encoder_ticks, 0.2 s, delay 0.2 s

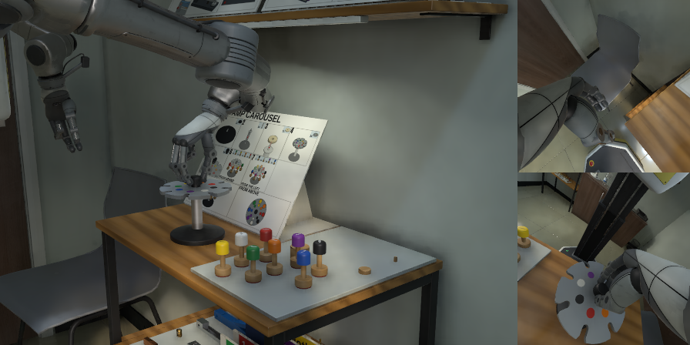R joints 74 14 -81 49 -69 95 53, 545 45 942, 1 -1 -100, -99 10 -1, 20, tips 16 33 134, 25 70 135, 7 69 134, -11 47 60. L joints 67 100 -92 131 -112 59 -43, 392 374 1000, 9 -50 -86, -20 -86 47, 49, tips 13 -18 134, 26 -84 136, 7 -84 136, -11 -43 72. Torso joints 828. Base. Camera -112 -1048 1238, 59 77 -22, 79 -61 -1
2887,2206,1128,2605,1268,3135,2649,20,16,33,134,25,70,135,7,69,134,-11,47,60,2813,3183,996,3535,776,2715,1559,49,13,-18,134,26,-84,136,7,-84,136,-11,-43,72,828,0,0,2048

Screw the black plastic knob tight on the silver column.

2793,2358,1197,2831,1269,2818,3154,6,16,45,130,24,64,134,7,64,133,-11,47,60,2813,3184,995,3534,776,2713,1557,49,13,-19,134,26,-84,135,7,-84,136,-11,-44,72,827,0,0,2048
